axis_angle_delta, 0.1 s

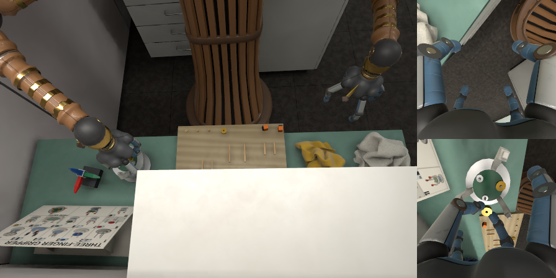R 592 -352 180, -1 0 -100, -64 77 1, 19, tips 0 -19 178, 116 0 177, 1 20 178, -116 0 177. L 340 499 109, 0 0 -100, -1 -100 0, 150, tips 0 85 179, 85 0 179, 0 -84 179, -84 0 179. Base. Camera 861 50 1125, -33 -10 -94, -1 99 -10

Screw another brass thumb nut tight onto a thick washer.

right position: 0.3 -0.9 -1.9; rotation: -0.34 -0.42 0.84 1.2; gripper: 0.5; thumb: 0.0 0.9 -0.5; index: 0.0 0.0 0.0; middle: 0.1 -1.4 -0.7; ring: 0.0 0.0 -0.1
left position: 0.0 0.0 0.0; gripper: 15.0; thumb: 0.0 0.0 0.0; index: 0.0 0.0 0.0; middle: 0.0 0.0 0.0; ring: 0.0 0.0 0.0
base: 0.0 0.0 0.0
